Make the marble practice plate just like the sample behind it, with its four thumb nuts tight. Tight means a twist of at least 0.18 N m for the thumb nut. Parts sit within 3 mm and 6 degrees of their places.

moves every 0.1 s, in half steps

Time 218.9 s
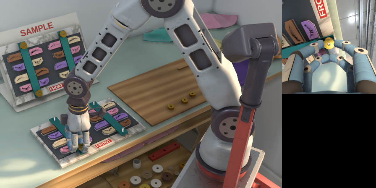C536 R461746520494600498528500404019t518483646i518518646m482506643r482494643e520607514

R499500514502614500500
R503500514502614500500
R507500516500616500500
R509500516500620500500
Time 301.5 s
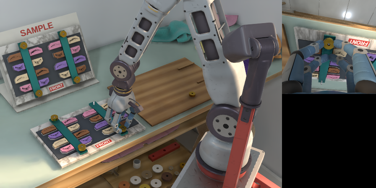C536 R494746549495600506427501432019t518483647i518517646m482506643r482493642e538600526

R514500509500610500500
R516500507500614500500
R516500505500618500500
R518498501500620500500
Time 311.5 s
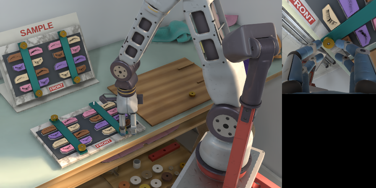C536 R502747547507600501486500599029t518477647i518522646m482522646r482478647e537600527

R495500516500382500500
R491498514500382500500i500501500
R486500513500382500500
R484500511500380500500
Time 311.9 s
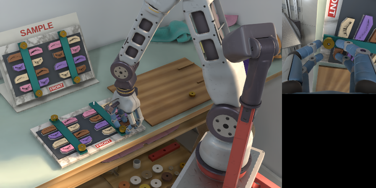C536 R500746550504600506418500557030t518477647i518523646m482523646r482477647e537600527

R486500509500380500500
R486500505500382500500
R484500501500384500500
R484500497500386500500
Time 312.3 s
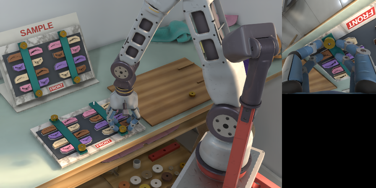C536 R497747551499600507402500478030t518477647i518523646m482523646r482477647e537600527

R484500495500388500500
R486498493500390500500
R488498490500390500500
R490498488500390500500
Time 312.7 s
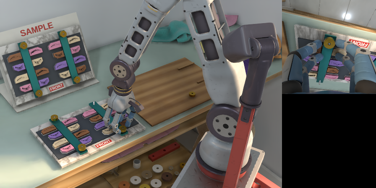C536 R494746549494600504445500417030t518477647i518523646m482523646r482477647e537600527

R493500486500392500500
R495502484500392500500
R499502484500390500500
R501502484500388500500
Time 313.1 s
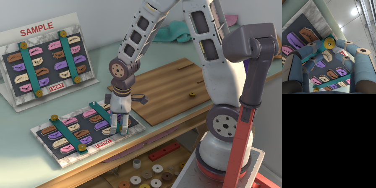C536 R493747546493600500508500400030t518477647i518523646m482523646r482477647e537600527

R505500486500394500500t500503500i500497500m500497500r500503500
R506500488500412500500t500505500i500495500m500495500r500505500
R506500492500438500500t500505500r500505500
R502500496500468500500t500505500i500495500m500495500r500505500
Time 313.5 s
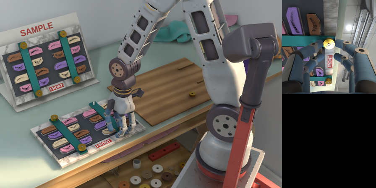C536 R494747543495600496566500425023t518481647i518520647m482519646r482482647e537600527

Rt500502499i500497499m500498499r500502499
Rt500505497i500491497m500493497r500507497
Rt500509496i500486494m500489495r500511495
R500500500500504500500t500510496i500484494m500489495r500512495
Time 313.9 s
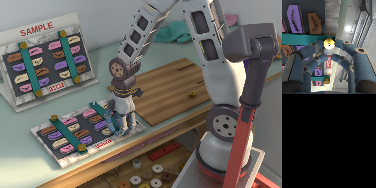C536 R494747543495600496567500426021t518482646i518519646m482512644r482489644e537600527

R498500502500522500500m500492497r500508497
R498498506500546500500t500510497m500496499
R496498510500576500500m500497500
R496498512500598500500
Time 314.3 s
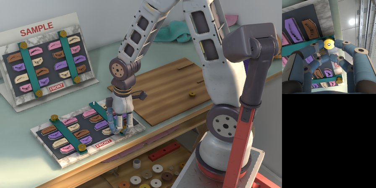C536 R493747545493600498535500406019t518483646i518518646m482507642r482494642e537600527

R497498514500608500500
R501498516500610500500
R503498516500608500500
R507500514500608500500
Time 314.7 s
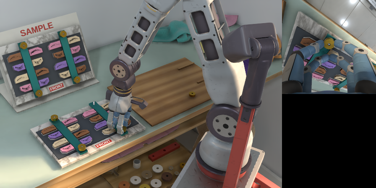C536 R493746548493600503461500408019t518483646i518518646m482507643r482494642e537600527

R509500514500608500500
R508498512500608500500
R510498512500610500500
R512498508500612500500
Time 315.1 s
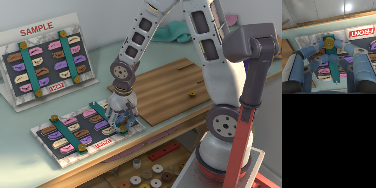C536 R496747550497600507408500460019t518483646i518518646m482507643r482494642e537600527

R514500505500614500500
R514500501500614500500
R512500500500602500500
R510498498500582500500
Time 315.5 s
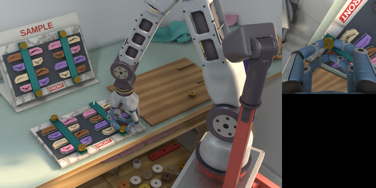C536 R499747550503600507405500532019t518483647i518518646m482507643r482494642e537600527

R506500498500552500500
R502500500500524500500
hold
hold
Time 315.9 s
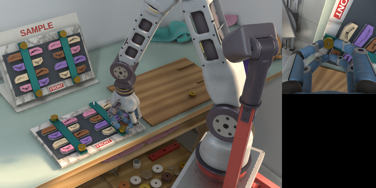C536 R499747550504600506412501547019t518483647i518518646m482507643r482494642e537600527

R500500500500504502500
R504500498500524502500t500517492i500477490m500489494r500512494
R506498496500544500500t500525487i500467482m500478487r500522487
R506500494500556500500t500525487i500466481m500478487r500522487
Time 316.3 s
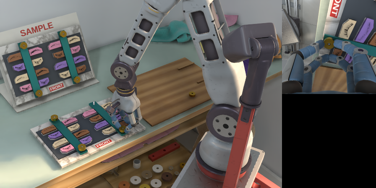C536 R500747550505600506423500564018t518484646i518518646m482505642r482495642e537600527

R504498494500560500500t500526488i500464481m500477487r500523487
R504498494500560500500t500526487
R504498494500560500500
R504498492500560502500
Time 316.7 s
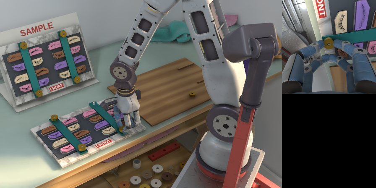C536 R501747548507600503455500590017t518484646i518517646m482505642r482495642e537600527

R504498492500560502500
R504498492500558500500
R502500492500558500500
R502500492500558500500
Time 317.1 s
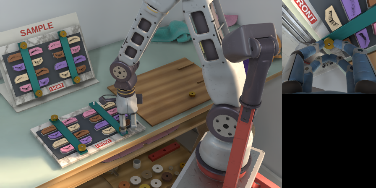C536 R502747546507600501495500600017t518484646i518517646m482505642r482495642e537600527

R502500492500560500500
R502500492500560500500
R502500492500560500500
R500500492500560500500
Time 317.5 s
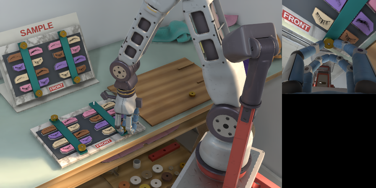C536 R502747544507600498535500594017t517484646i518517646m482505642r482495642e537600527

R498500492500558500500
R498500494500544500500
R500500500500500500500
hold
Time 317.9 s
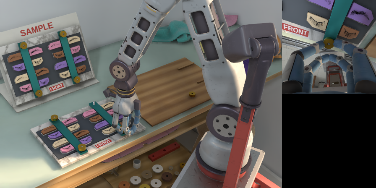C536 R501747544506600496553500585017t517484646i518517646m482505642r482495642e537600527

hold
hold
hold
R500500500500506500500i499465481m500477486r500522486
R498500498500526500500i499465481
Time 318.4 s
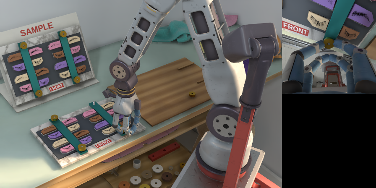C536 R501747544506600497551500586017t517484646i518517646m482505642r482495642e537600527

R496500496500546502500i499465481
R496498496500538502500t502526487i498465481
R498498498500518500500i498465481
Ri498465481
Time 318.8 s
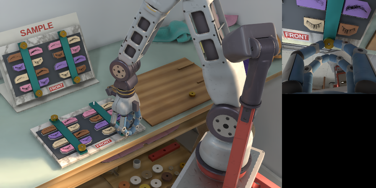C536 R501747543505600495567500574018t517484646i518517646m482505642r482495642e537600527

Ri498465481
Ri498465481
Rt501514495i499481493m500488494r500512494
R498498502t499500500i500499500m500499500r500501500
R498496502500504502500t500499500i500501500m500501500r500499500
R498492502
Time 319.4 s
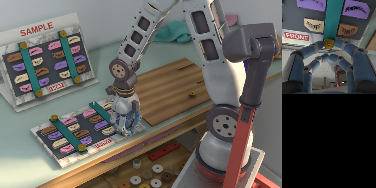C536 R500746543505600495568500574022t516481647i518519647m482507643r482493643e537600527

R500484500t501500499i500500499m500500499r500500499
R500476500t500500499i500500499m500500499r500500499
R500478500t500496499i500504499m500505500r500495500
R500488502t501493500i500507500m500513502r500487502
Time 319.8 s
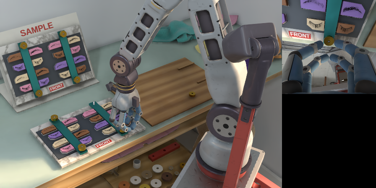C536 R500742543504600495568501573024t517480646i518520646m482509642r482492642e541598525

Rt501495501i500505501m500514504r500485504
R500500500m500511503r500488503
Rm500506502r500493502
R500498500500496498500t501499500i500501500m500505501r500495501
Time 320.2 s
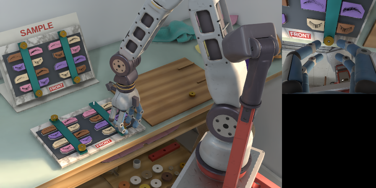C536 R500742543504600495568500573034t518475647i518525647m482523646r482477646e541598525

R502484502500482498500
R506470508500464500500
R523466527500440500500
R544474550500422500500
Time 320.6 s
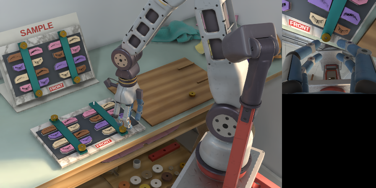C536 R503737547506600497542500591035t519474647i518526647m482526647r482474646e546597523

R567484573500414500500
R581490589500412500500
R586494599500412498500
R586496599500412498500
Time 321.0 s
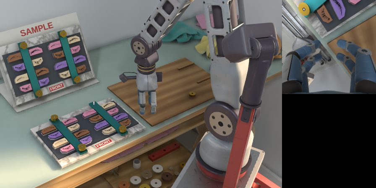C536 R520735565507600500483501598036t519474647i518526647m482526647r482474646e555595527

R586500599502412500500
R588502597502412500500
R588506595502412500500
R586508593502412498500
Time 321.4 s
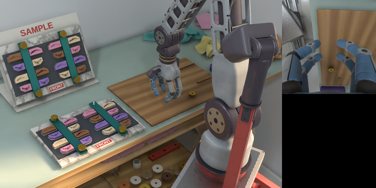C536 R537735584504600504429500571036t519474647i518526647m482526647r482474646e561595533

R584508593502414498500
R582510591502416498500
R580514591502418500500
R578520591502418500500
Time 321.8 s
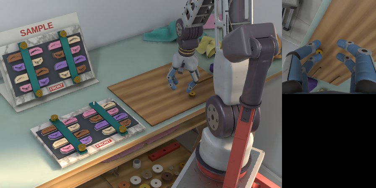C536 R554738602501600506402500520036t519474647i518526647m482526647r482474646e567597544

R569524579502428500500
R554528562502442498500
R533522537502464498500
hold
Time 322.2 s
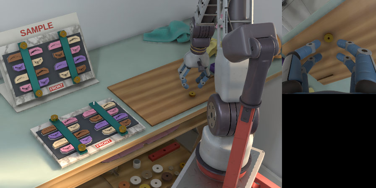C536 R563742613499600506401500485036t519474647i518526647m482526647r482474646e571602555

hold
R500500500
hold
R500506500
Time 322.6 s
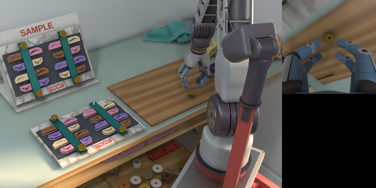C536 R563742613499600507401500485036t519474647i518526647m482526647r482474646e571602555

R500522500
R500538500
R500542500
R498536498t500503500i500498500m500497500r500502500
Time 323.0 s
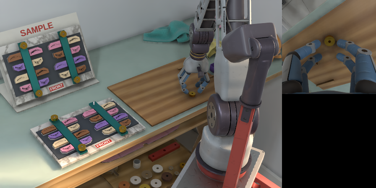C536 R563749613499600507401500485035t519474647i518526647m482526647r482474646e570605560

R498524498t500505500i500494500m500495500r500505500
R500512500t500505500i500495500m500495500
Rt500505500i500495500m500495500r500505500
R500502500t500505500i500495500m500495500r500505500
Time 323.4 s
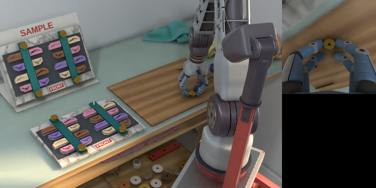C536 R563752613499600507401500485024t519481647i518520647m482520647r482480646e570606563

Ri500495500m500495500r500505500
Rt500502499i500496499m500496499r500503499
Rt500506497i500492497m500493497r500507497
R498488500500490500500t500507497i500490496m500492497r500507497
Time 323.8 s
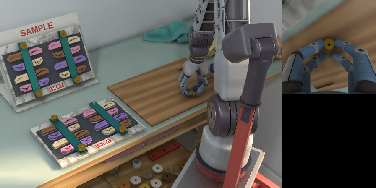C536 R563752613499600507401500485020t519482646i518519646m482515646r482485645e570606563

R496470500500478500500t500507498i500490497r500507498
R484448493502460500500m500496499
R465434483502446500500
R433438473500438500500
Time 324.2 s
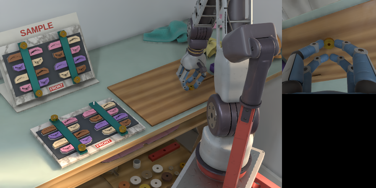C536 R558741611497600507410501456020t519483646i518518646m482508644r482492643e570602554

R403454464498436500500
R378472459498434500500
R368480455500434500500
R366490455500434502500
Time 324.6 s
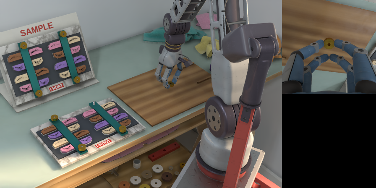C536 R534735602495600505439501421020t519483646i518518646m482508643r482492643e562599546

R370496453500436502500
R374502457498436502500
R374504459498434500500
R374504461498434500500
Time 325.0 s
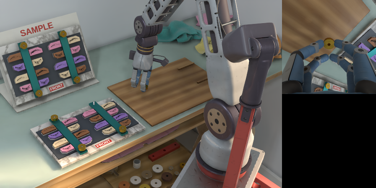C536 R512735595494600502474501403020t519483646i518518646m482508643r482492643e551600544

R372504459500436502500
R372504457500436502500
R372506457500436502500
R374512459498436502500
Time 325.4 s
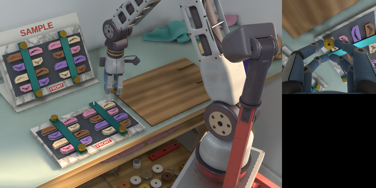C536 R482736585494600499525501403020t519483646i518518646m482508643r482492643e538605543

R376518459498436502500
R394522462498444500500
R421522467500456500500
R455516480500474502500
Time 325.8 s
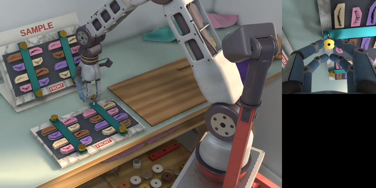C536 R463740578495600496558500419020t519483646i518518646m482508643r482492643e524612543

R482508491
hold
hold
R500500500
R502500502
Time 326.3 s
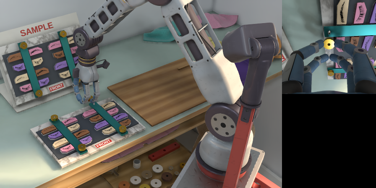C536 R462741578494600496559500420020t519483646i518518646m482508643r482492643e523613543

R510504508
R519506513
R519508513
R512508508
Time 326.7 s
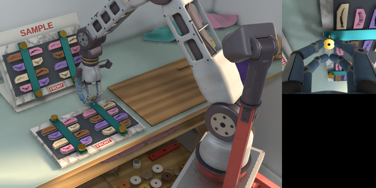C536 R465742580494600496559500419020t519483646i518518646m482508643r482492643e524613544

R506510502
R502508500
R500506500
R500506500
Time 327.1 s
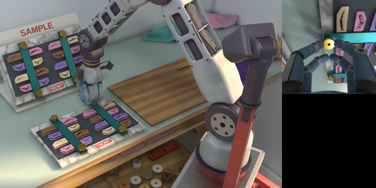C536 R465743580494600496559500420020t519483646i518518646m482508643r482492643e523613545

R500506498
hold
R500502498
hold
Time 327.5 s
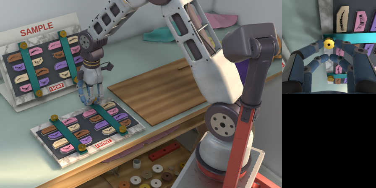C536 R465744580494600496559500420019t519483646i518518646m482508643r482492643e523614545

hold
R502504500
R502506502t500510496i500487495m500496498r500503498
R502508502t500511496i500486495r500504498
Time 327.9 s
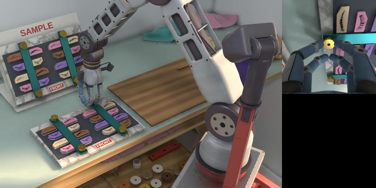C536 R466745580494600496559500420019t519483646i518518646m482507643r482492643e523614545

R500506502500504500500m500496498
R498504504500530500500
R496502508500560500500
R496500512500590500500
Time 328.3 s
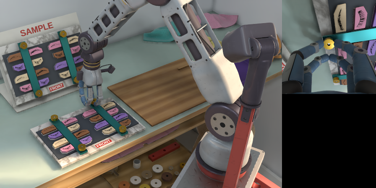C536 R465746581493600497542500409019t519483646i518518646m482506642r482493642e522614546

R499500516500610500500
R501500518500620500500
R503502518500622500500
R507502516500620500500
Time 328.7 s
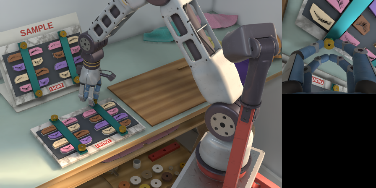C536 R465746584494600503465500406019t519483646i518518646m482506642r482493642e522614546

R509502514500620500500
R512502512500622500500
R516502509500622500500
R518502505500622500500
